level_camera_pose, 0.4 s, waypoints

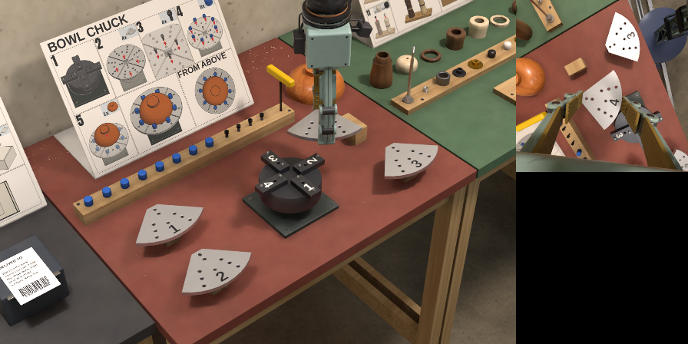R 106 1061 1388, 1 100 2, 4 2 -100, 95. Camera 1192, -2 65 76, 100 3 0
R527765597501600502504502400095

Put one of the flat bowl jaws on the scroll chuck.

R511763577500600500455500410086
